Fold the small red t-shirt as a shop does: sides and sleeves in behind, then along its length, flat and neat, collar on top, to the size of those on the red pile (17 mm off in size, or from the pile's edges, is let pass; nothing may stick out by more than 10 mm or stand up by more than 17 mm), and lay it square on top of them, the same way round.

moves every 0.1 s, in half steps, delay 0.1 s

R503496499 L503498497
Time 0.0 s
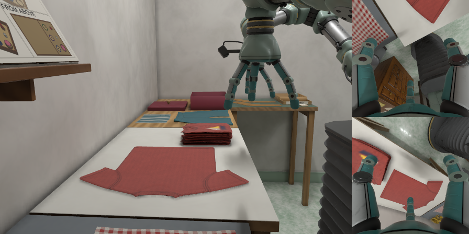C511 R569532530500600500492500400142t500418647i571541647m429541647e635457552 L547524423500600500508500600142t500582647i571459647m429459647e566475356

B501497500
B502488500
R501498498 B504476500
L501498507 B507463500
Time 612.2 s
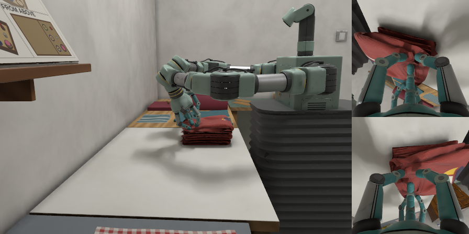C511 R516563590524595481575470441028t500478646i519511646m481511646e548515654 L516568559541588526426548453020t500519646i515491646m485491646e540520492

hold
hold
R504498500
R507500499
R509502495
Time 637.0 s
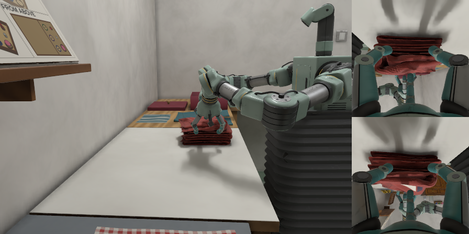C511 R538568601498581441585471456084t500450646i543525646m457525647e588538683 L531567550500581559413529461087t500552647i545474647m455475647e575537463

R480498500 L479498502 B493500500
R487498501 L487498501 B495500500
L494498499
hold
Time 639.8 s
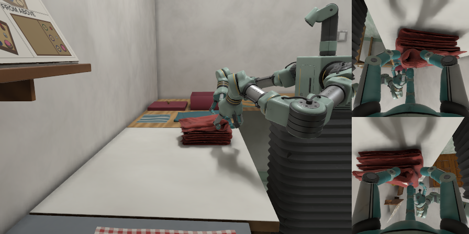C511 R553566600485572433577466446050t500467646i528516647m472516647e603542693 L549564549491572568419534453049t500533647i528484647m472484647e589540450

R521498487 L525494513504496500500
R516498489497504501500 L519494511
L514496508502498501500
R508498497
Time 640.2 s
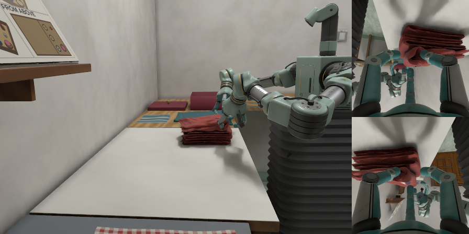C511 R556566598483571432575465444050t500467646i528516647m472516647e604543694 L553564551489571570420535452049t500533647i528484647m472484647e589541450

L505498502
hold
hold
hold
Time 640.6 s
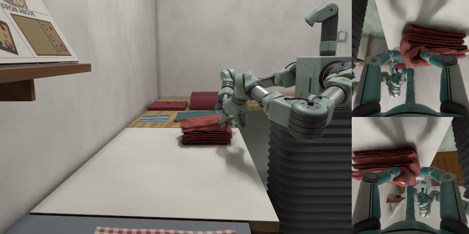C511 R557566597482571432575465444050t500467646i528516647m472516647e605543694 L554564552489571570420535451049t500533647i528484647m472484647e589541450

R500498496 L502498501
R499498493498500499500 L500500504
R500498491 L501502507
R500500489 L502504510
R501500487 L503504512500498500500
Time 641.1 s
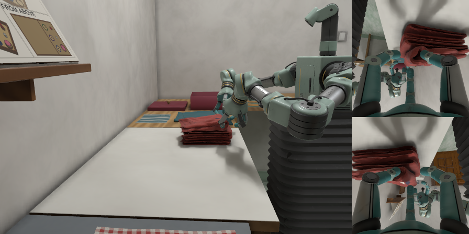C511 R557566597482571432575464444050t500467646i528516647m472516647e604543694 L554564552489571570420535451049t500533647i528484647m472484647e589541450

R502500486 L502502514
R501498483 L503502517
R501498483 L503502517
R501498483 L504500519
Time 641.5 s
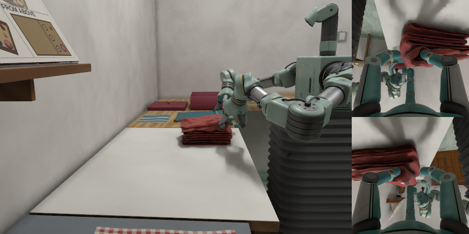C511 R557566595482570431575464444050t500467646i528516647m472516647e603544692 L554565554488571570420535451049t500533647i528484647m472484647e588542452

R501498483 L504500519
R501498483 L506500520
R501496483 L507500518
R501496483 L507498518
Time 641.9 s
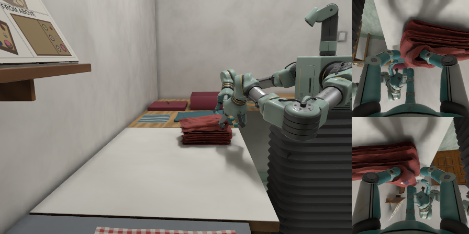C511 R556566592482570431575464444050t500467646i528516647m472516647e601544691 L554565557488571570420535451049t500533647i528484647m472484647e586542454

R503496484 L506498516
R503498484 L506496516
R504498486 L507498514
R503498488 L505498513
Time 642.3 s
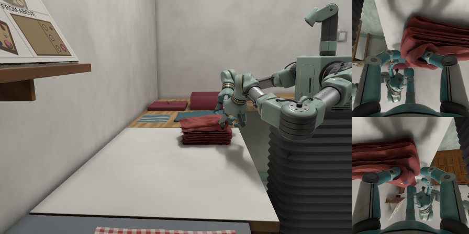C511 R556566590482570431575464444050t500467646i528516647m472516647e599544689 L555565560488571570421535451049t500533647i528484647m472484647e584543456

R504498491 L504498511
hold
hold
hold
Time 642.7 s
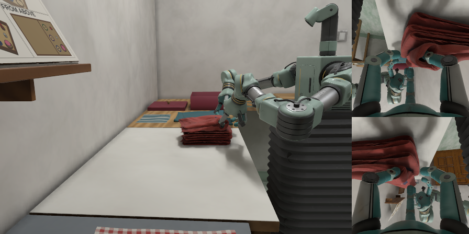C511 R557566588482570431575464444050t500467646i528516647m472516647e598545688 L555565562488571570420535451049t500533647i528484647m472484647e583543457

hold
hold
Rt500501501
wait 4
Rt500500499
Rt500507499i496498500m504498500 L504498500
hold
R504498502502500501500t500505500i496498500m504498500 L506498501502502501500
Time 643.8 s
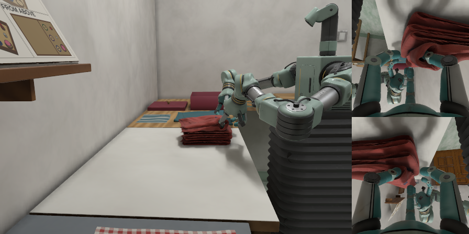C511 R557566588482570431575464444043t500472647i526515647m474515647e598545688 L555565562488571570420535451049t500533647i528484647m472484647e583543457

R502498501t500505500i496498500m504497500
R501500503t500505500i496498500m504497500
R498500504t500505500i496498500m504498500 L504498500
R496500505t500505500i496497500m504498500 L504498500
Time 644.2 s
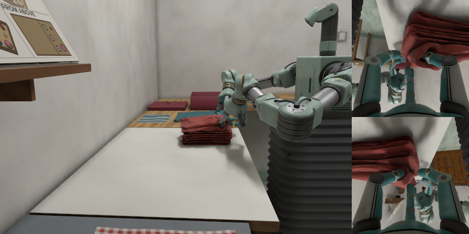C511 R557567588482571432575465444032t500478647i522513647m478512647e598545688 L556565562489570570420536452049t500533647i528484647m472484647e584543457

R496500505t500505500i496497500m504498500
R496500505t500505500i496497500m504498500 L504498500
R496502505t500505500i496498500m505497500 L504498500
R496502505t500505500i496498500
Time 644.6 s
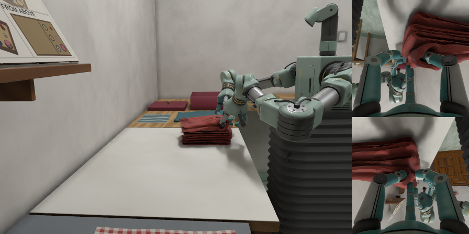C511 R556567589482571432575465444022t500483647i517510647m483510647e598545688 L556565562489570570420535452049t500533647i528484647m472484647e584543457

R496500505t500506500i495498500m505497500 L504498500
R496500505t500506500i495498500m505497500 L504498500
R496500505t500506500i495497500m505497500 L504500500
R496500505t500506499i495497500m506497499 L504500500
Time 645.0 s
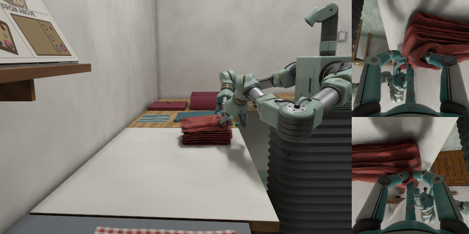C511 R555567590482571432575465444011t500489647i512507647m487508647e599545689 L556566562489570570420535452049t500533647i528484647m472484647e584544457

R496500505t500507499i495497500m506496499 L505500498
R496500505t500507499i495497500m506496499 L505498498
R496502505t500503499i494496499m507495499 L505498498
R496502505t500502498i493495498m503497498 L504498500
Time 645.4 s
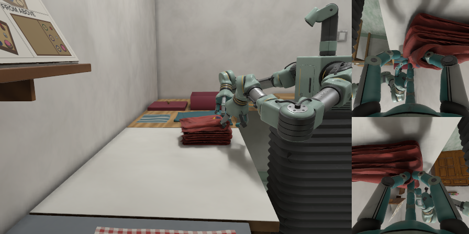C511 R554568591482571432575465444006t500492649i510507649m489508649e599545689 L557566562489570570420536452049t500533647i528484647m472484647e584544456

R496502505i494496498 L504498500
R496500505t500514494i486491491m515490491
Rt500522488i477486482m526485482 L504498500
Rt500527483i470482474m532481475 L504498500
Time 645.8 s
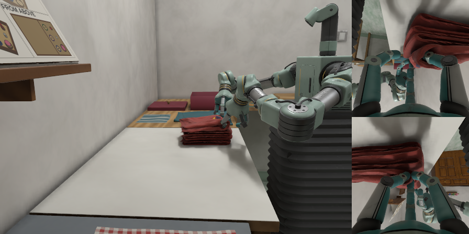C511 R553568591482571432575465444003t500493648i508506648m490507648e599545689 L557566562489570570420536452049t500533647i528484647m472484647e584544456

R500498500
Ri471482475 L504498500
Rt500525484
L504498500
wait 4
R504498502 L502498501498500499500
R505500502499502502500
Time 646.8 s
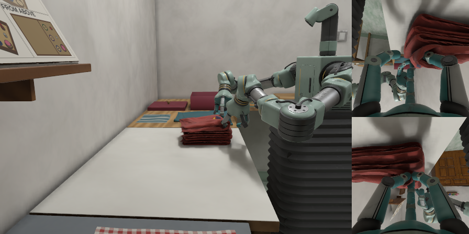C511 R552568591482571432575465444003t500493647i507506648m491507648e599545689 L558566562489570570420535452049t500533647i528484647m472484647e584544456

R507500503 L504500500
R509500504 L506500501
R512500503500500500500 L509500500
R512500503 L509500500
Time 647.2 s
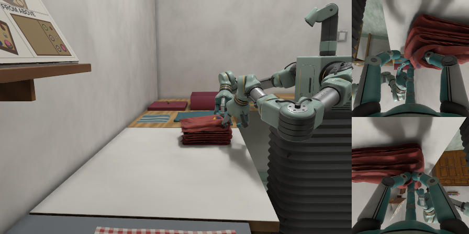C511 R553569592481571432575465443003t500493647i507506648m491507648e600546690 L558566562489571570420535451049t500533647i528484647m472484647e584544456

R514500504 L509500500t500500499
R514500504 L509500500
R514500504 L510500498
R514500504 L510498498
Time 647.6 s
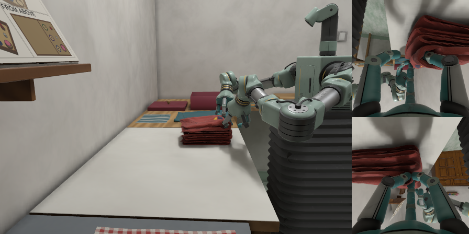C511 R555569593481571432575465443003t500493647i507506648m491507648e601546690 L559567562489571570420535451049t500533646i528484647m472484647e584544456

R512500503 L510498498
R512500503
R510500502 L507498499
hold
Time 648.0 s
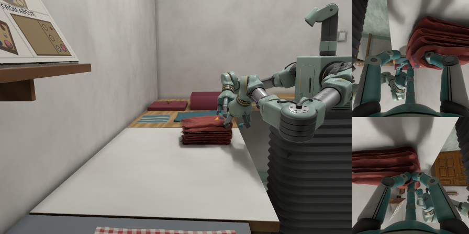C511 R556569593481571432575465443003t500493647i507506648m491507648e602546691 L560567561489571570420535451049t500533646i528484647m472484647e585544455

R506498501
L504498500
R504498502 Lt500500501
hold
hold
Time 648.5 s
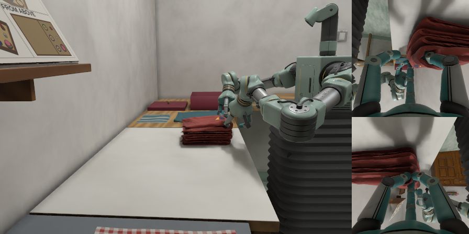C511 R557569593481571432575465443003t500493647i507506648m491507648e603546692 L561567561489571570420535451049t500533647i528484647m472484647e585544455

Lt500499500
R503498499
R504498500 L503500499
R507498499500498500500 L504500500500498500500
L507502499
R509498500 L509500500
R509498500 L509502500t500499499
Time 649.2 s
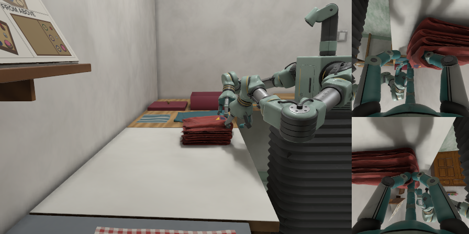C511 R558569594482571432575465444003t500493647i507506648m491507648e603546692 L561567561488571570420535451049t500533647i528484647m472484647e585544455

R511498500 L511502500
R511498500 Lt500500499
R509498500 L509500500
L507500499
